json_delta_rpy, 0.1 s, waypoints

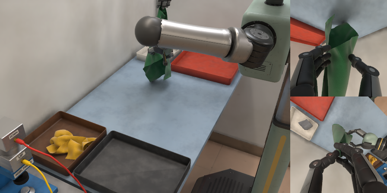R 565 -128 470, 1 0 -100, -60 80 -1, 0, tips 0 -6 143, 23 -3 144, 0 10 148, -23 -2 144. L 536 -52 250, 39 -63 -67, 85 52 0, 46, tips 0 36 145, 23 -29 147, 0 -28 147, -23 -29 147. Base. Camera -25 1227 933, 37 -74 -56, -89 -45 0

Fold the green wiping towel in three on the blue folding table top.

{"right": {"position": {"x": -0.1, "y": 0.3, "z": 0.0}, "rotation": {"roll": -0.1, "pitch": 0.1, "yaw": 0.0}, "thumb": {"thumb_x": 0.0, "thumb_y": 6.5, "thumb_z": -3.0}, "index": {"index_x": 0.0, "index_y": 0.6, "index_z": 0.3}, "middle": {"middle_x": 0.0, "middle_y": -10.5, "middle_z": -4.5}, "ring": {"ring_x": 0.0, "ring_y": 0.2, "ring_z": -0.5}}, "left": {"position": {"x": 0.5, "y": -0.7, "z": 0.5}, "rotation": {"roll": 0.0, "pitch": 0.0, "yaw": -0.2}, "grip": 0.27, "thumb": {"thumb_x": 0.0, "thumb_y": -6.3, "thumb_z": 0.0}, "index": {"index_x": 0.0, "index_y": 6.4, "index_z": 0.0}, "middle": {"middle_x": 0.0, "middle_y": 6.4, "middle_z": 0.0}, "ring": {"ring_x": 0.0, "ring_y": 6.5, "ring_z": 0.0}}, "base": {"forward": -0.5, "left": 0.2, "turn_left": 0.0}}
